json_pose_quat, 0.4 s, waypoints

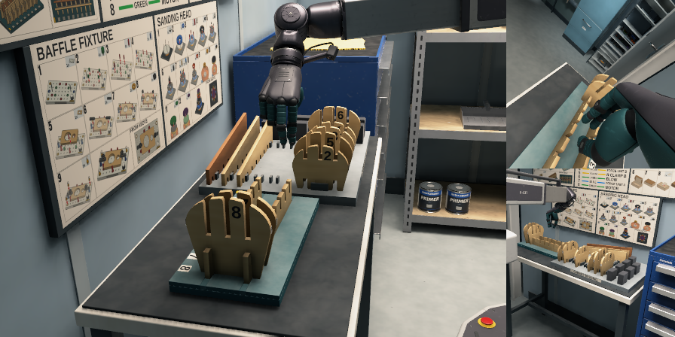R 720 200 195, 1 1 -100, 7 100 1, 18, tips 15 31 122, 24 64 123, 6 64 123, -9 31 78, -18 32 70. Base. Camera 625 1204 518, 16 -92 -36, -99 -15 -4
{"arm": {"position": [0.720, 0.200, 0.195], "rotation": [0.007, 0.036, 0.999, 0.007], "gripper": 0.018, "thumb": [0.015, 0.031, 0.122], "index": [0.024, 0.064, 0.123], "middle": [0.006, 0.064, 0.123], "ring": [-0.009, 0.031, 0.078], "little": [-0.018, 0.032, 0.070]}, "base": [0.000, 0.000, 0.000]}

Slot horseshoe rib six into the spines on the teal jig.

{"arm": {"position": [0.677, 0.050, 0.195], "rotation": [0.003, 0.045, 0.999, 0.005], "gripper": 0.019, "thumb": [0.015, 0.030, 0.122], "index": [0.024, 0.065, 0.123], "middle": [0.006, 0.065, 0.123], "little": [-0.018, 0.033, 0.070]}}
